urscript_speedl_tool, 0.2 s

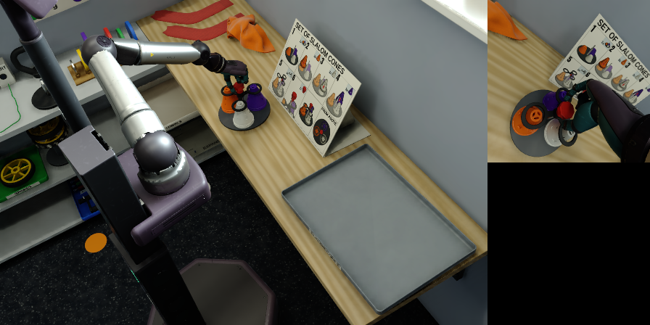R -223 1293 1461, 0 100 -1, 91 0 42, 25, tips 6 20 126, 24 74 126, 6 45 69, -10 41 63, -22 41 56. Base. Camera 1434, -12 76 64, 99 16 0

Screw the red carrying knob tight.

speedl(in_tool([0.000, 0.000, 0.000, 0.00, 0.00, 0.00]), a=5)
rq_move(223)
set_thumb([-0.016, 0.029, -0.004])
set_index([0.017, -0.029, -0.004])
set_middle([0.000, 0.000, 0.000])
set_ring([0.000, 0.000, 0.000])
set_little([0.000, 0.000, 0.000])
set_base([0.000, 0.000, 0.00])
